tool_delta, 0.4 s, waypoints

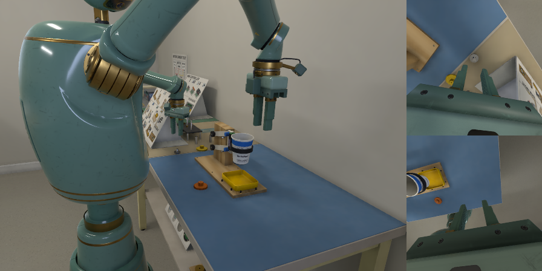R 153 186 703, 0 100 0, 38 0 -93, 36. L -113 383 1260, 0 100 0, -81 0 59, 32. Base. Camera 486, 1 30 95, 100 -2 0

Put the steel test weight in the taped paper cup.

R500500500 L499499581500500503500 B500500500
